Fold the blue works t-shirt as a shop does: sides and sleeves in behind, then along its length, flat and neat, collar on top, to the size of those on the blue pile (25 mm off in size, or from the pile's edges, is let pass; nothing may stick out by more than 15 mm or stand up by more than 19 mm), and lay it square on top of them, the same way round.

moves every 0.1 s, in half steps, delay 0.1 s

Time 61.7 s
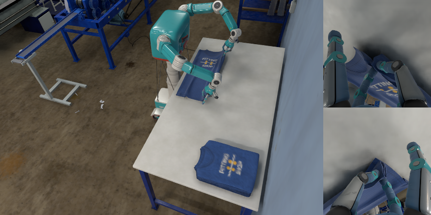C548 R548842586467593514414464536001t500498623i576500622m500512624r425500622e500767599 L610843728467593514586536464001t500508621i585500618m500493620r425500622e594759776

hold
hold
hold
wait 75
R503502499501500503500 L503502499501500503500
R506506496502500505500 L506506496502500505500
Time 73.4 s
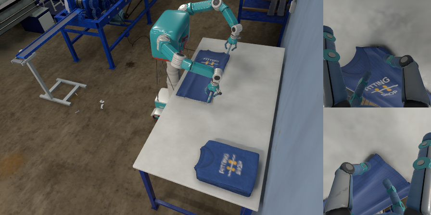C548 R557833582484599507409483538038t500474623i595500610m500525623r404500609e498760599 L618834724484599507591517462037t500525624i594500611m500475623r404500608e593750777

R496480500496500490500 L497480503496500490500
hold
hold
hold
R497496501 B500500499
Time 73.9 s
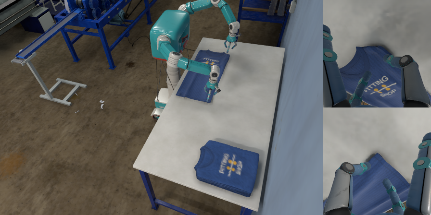C548 R556830582492600503408491538038t500474623i595500610m500525623r404500609e492757597 L618831725492600504592509461037t500525624i596500609m500475623r404500608e591744779

B499500493
B495500481
L496496500 B492500467
R491496501 L492492499 B489499455
B486498444
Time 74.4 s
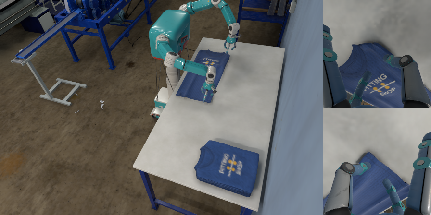C548 R547830580492600504410491543037t500474623i595500610m500525623r404500609e484757598 L615831719492600504590509457037t500525624i596500609m500475623r404500608e592744776

R498498499 B484496434
B482495424
R496496500 L498498499 B481493415
R496496500501502498500 B481491408
L499498497 B482490405
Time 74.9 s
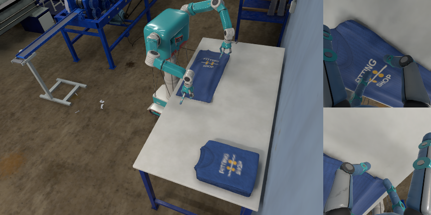C548 R507830577493600505420491560037t500474623i595500610m500525623r404500609e449757608 L602830700493600505579509440037t500525624i596500609m500475623r404500608e590744760

R498498499500500500500 B483488406
R499496502 B485485411
B488483421
B492481430
R503498499 B495480442
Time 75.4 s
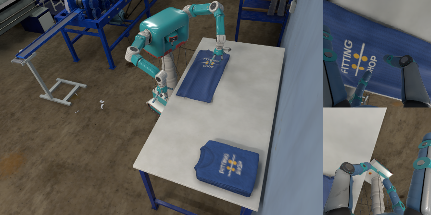C548 R462829582495600507436491577037t500474623i595500610m500525623r404500609e412757626 L583830680494600507563509423037t500525624i596500609m500475623r404500608e585744741

L500496500 B499478464
R506496500
L501496503
R504498502
L500496504
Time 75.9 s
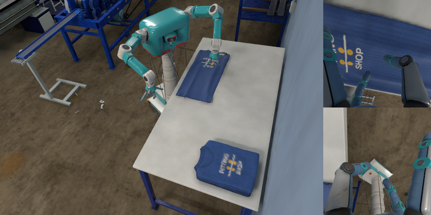C548 R443830586496600508445491583037t500474623i595500610m500525623r404500609e399758635 L574831670495600508555509417037t500525624i596500609m500475623r404500608e583744730

R499496502
hold
hold
hold
hold
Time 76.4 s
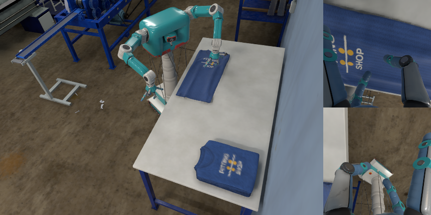C548 R444830586495600508445491583037t500474623i595500610m500525623r404500609e399758634 L575831671495600508555509417037t500525624i596500609m500475623r404500608e583744731

hold
R525500530500508500500t500491500m500509500 L503500497500508500500t500508500m500492500 B500500500
R550502557498516499500 L506502491498516499500t500509500m500491500
R556502568498520499500 L505502493497520501500
R561504568498520499500 L508502490498520499500
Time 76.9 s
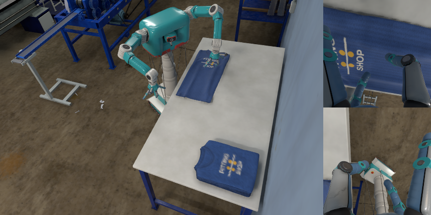C548 R449830592496600507450492586049t500468623i595500610m500531623r404500609e399757635 L575831670496600508550509414048t500531624i596500609m500470623r404500608e583745731

R562504566498520499500 L509504489498520499500
R559502567500520500500 L506502490498520499500
R559500567500520500500 L506500491497520501500
R559502567498520499500e535488495 L507502492497520501500
R559504567498520499500 L508502490498520499500
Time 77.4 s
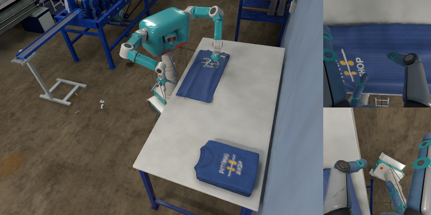C548 R466832610497600506467493594055t500465623i595500610m500534623r404500609e404755634 L578832667497600507532507406055t500534624i596500609m500466623r404500608e583749729

R559502567498520499500 L506502490496518498500
R557502567500520500500 L506502491498518499500
R557502567500520500500 L507502492498520499500
R560502565498520499500 L508502490497520501500
R559502567498520499500 L506502490497520501500
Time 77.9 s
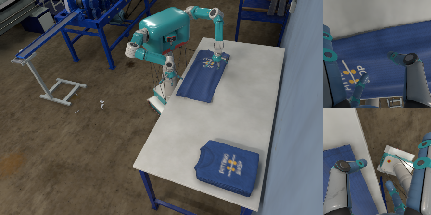C548 R483833628498600505485495599055t500465623i595500610m500534623r404500609e416753632 L580834664498600505514505401055t500534624i596500609m500466623r404500608e583752728

R559504567498520499500 L506502491498520499500
R558504565498520499500e567494506 L507502492498518499500
R557502567498520499500 L508502490496518498500
R557502567500518500500 L506502490496520498500
R557502567500518500500 L506502490498520499500
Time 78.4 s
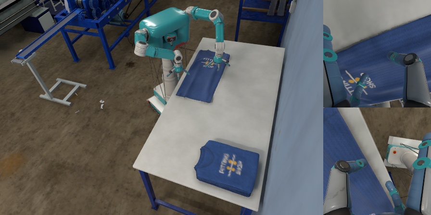C548 R499835646499600503505498600055t500465623i595500610m500534623r404500609e434752633 L582835661499600503496503400055t500534624i596500609m500466623r404500608e583755727

R558502565498520499500 L506502491497520501500
R560502565498520499500 L507502492497520501500
R559502567498520499500 L507502492498518499500
R557504567498520499500 L506502491498518499500
R558504565498520499500 L508502490498520499500
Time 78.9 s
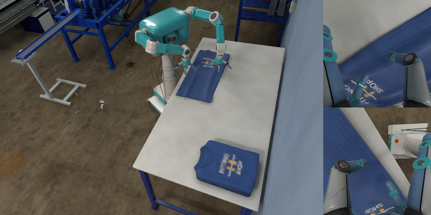C548 R515836664499600501523499597055t500465623i595500610m500534623r404500609e454753639 L585837658500600502477501403055t500534624i596500609m500466623r404500608e582759726

R559502567498520499500 L508502490498520499500
R554502563498518499500 L506502491498518499500
R532500539 L502500494498510499500
R510498513
hold
